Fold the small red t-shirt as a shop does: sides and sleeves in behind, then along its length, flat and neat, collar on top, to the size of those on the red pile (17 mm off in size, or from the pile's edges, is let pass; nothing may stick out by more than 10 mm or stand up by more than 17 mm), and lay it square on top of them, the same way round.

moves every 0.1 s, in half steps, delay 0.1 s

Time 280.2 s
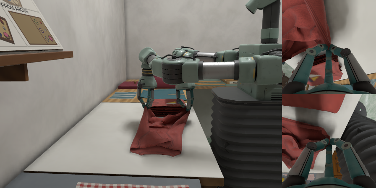C511 R555573535507599487592488462000t500494648i507505648m492505648e562513611 L505570539493600501401493488002t500506649i508494649m492494648e532520473

R511498500491494496500 L471498507502484510500
R508498501493494497500 L472502505504486511500
R506498501495494498500 L472504505502486510500
R506496501495496498500 L472506503503488508500
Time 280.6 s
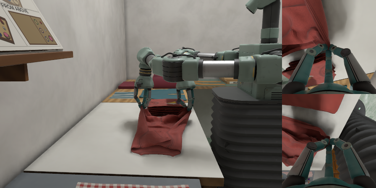C511 R556573535510598482593484466000t500494648i507505648m492505648e564514614 L500570541489599501403489479002t500506649i508494649m492494648e533519475

R507496499495496498500 L475508502503488508500
R507498499495496498500 L477508503503490508500e503498512
R507498499 L481506503501492507500
hold
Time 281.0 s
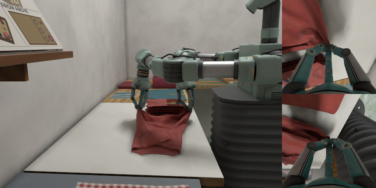C511 R557573535512597479593482469000t500494648i507505648m492504648e566516616 L495572542484599501405485472002t500506649i508494649m492494648e533519477

hold
hold
hold
hold
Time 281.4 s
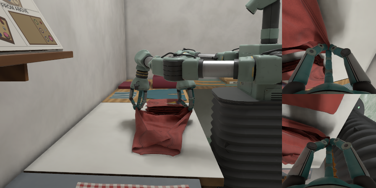C511 R557573535512597479593482469000t500494648i507505648m492504648e566516616 L493572542483598501406484471002t500506649i508494649m492494648e533519477

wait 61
Li469520474
hold
hold
hold
hold
hold
hold
hold
hold
hold
hold
hold
hold
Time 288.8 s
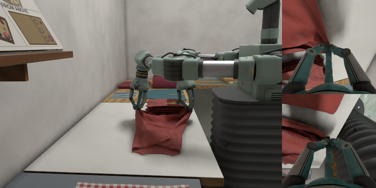C511 R557573535512597479593482469000t500494648i507505648m492504648e566516616 L493572542483598501406484471002t500506649i508493649m492494649e533519477

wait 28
R503496497496498500500 L500498496504500500500
R503496497493498501500 L498498495509500500500
R505496498488496501500 L496498494514500498500
R506496496487496501500 L495498496517500497500
R508496497484496502500 L494498495519500496500
